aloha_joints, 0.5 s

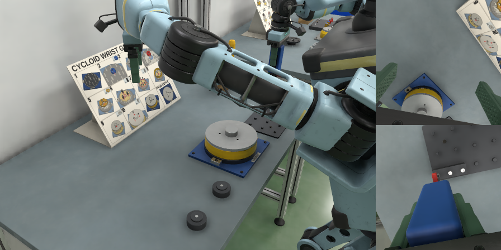R joints 143 72 -117 120 -79 88 46, 398 -356 191, 0 0 -100, -1 100 0, 42. L joints 132 19 -101 54 -72 99 71, 618 188 302, 0 0 -100, 60 -80 0, 110. Torso joints 454. Base. Camera 12 855 688, 46 -70 -54, -84 -54 0
[2.299, 0.337, -1.756, 0.937, -1.253, 1.725, 1.235, 1.00, 2.500, 1.248, -2.041, 2.102, -1.386, 1.544, 0.800, 0.38, 0.454, 0.000, 0.000, 0.000]

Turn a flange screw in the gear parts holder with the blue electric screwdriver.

[2.300, 0.336, -1.756, 0.935, -1.253, 1.725, 1.234, 1.00, 2.498, 1.248, -2.041, 2.102, -1.386, 1.543, 0.800, 0.29, 0.454, 0.000, 0.000, 0.000]
